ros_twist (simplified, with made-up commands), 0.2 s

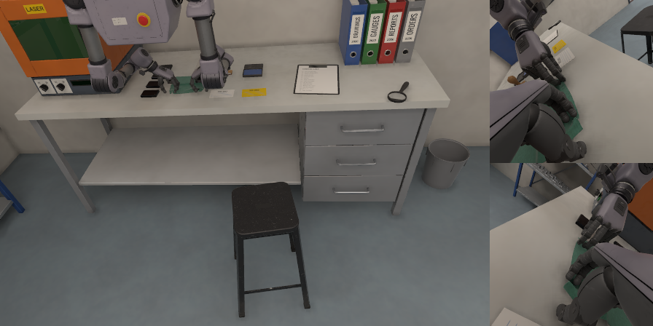R 323 -77 895, 0 0 -100, 5 100 0, 41, tips 15 19 124, 23 75 125, 5 75 125, -11 40 66, -27 38 60. L 320 96 895, 0 0 -100, -9 100 0, 40, tips 15 -19 124, 23 -74 125, 5 -74 126, -11 -40 66, -27 -38 60. Base. Camera -1213 -550 1773, 73 14 -67, 10 -99 -9

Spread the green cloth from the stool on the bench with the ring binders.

right_twist: {linear: {x: 0.000, y: -0.009, z: 0.041}, angular: {x: 0.00, y: 0.00, z: 0.00}}
right_gripper: {position: 0.041}
right_thumb: {thumb_x: 0.000, thumb_y: 0.000, thumb_z: 0.000}
right_index: {index_x: 0.000, index_y: 0.000, index_z: 0.000}
right_middle: {middle_x: 0.000, middle_y: 0.000, middle_z: 0.000}
right_ring: {ring_x: 0.000, ring_y: 0.000, ring_z: 0.000}
right_little: {little_x: 0.000, little_y: 0.000, little_z: 0.000}
left_twist: {linear: {x: -0.003, y: 0.004, z: 0.040}, angular: {x: 0.00, y: 0.00, z: 0.00}}
left_gripper: {position: 0.040}
left_thumb: {thumb_x: 0.000, thumb_y: 0.000, thumb_z: 0.000}
left_index: {index_x: 0.000, index_y: 0.000, index_z: 0.000}
left_middle: {middle_x: 0.000, middle_y: 0.000, middle_z: 0.000}
left_ring: {ring_x: 0.000, ring_y: 0.000, ring_z: 0.000}
left_little: {little_x: 0.000, little_y: 0.000, little_z: 0.000}
cmd_vel: {linear: {x: 0.000, y: 0.000}, angular: {z: 0.00}}
